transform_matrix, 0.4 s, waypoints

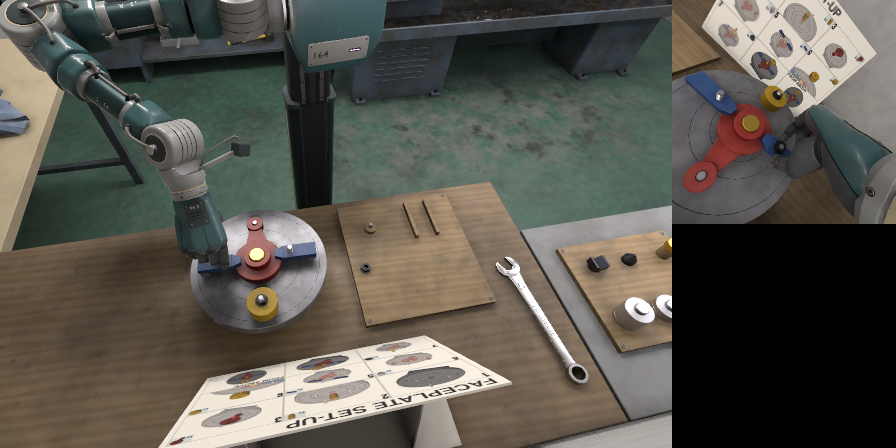R 429 -311 109, -1 -1 -100, 100 7 -1, 13, tips 15 27 124, 15 66 125, 7 45 63, -10 43 56, -22 42 51. Base. Camera 840 -230 734, -55 19 -82, 30 95 2
matrix: -0.068 0.998 -0.010 0.429 0.998 0.068 -0.006 -0.311 -0.005 -0.010 -1.000 0.109; gripper: 0.013; thumb: 0.015 0.027 0.124; index: 0.015 0.066 0.125; middle: 0.007 0.045 0.063; ring: -0.010 0.043 0.056; little: -0.022 0.042 0.051
base: 0.000 0.000 0.000

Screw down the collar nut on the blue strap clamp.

matrix: -0.602 0.798 -0.003 0.431 0.798 0.602 -0.005 -0.312 -0.002 -0.006 -1.000 0.110; gripper: 0.014; middle: 0.006 0.044 0.071; ring: -0.010 0.041 0.063; little: -0.021 0.040 0.057
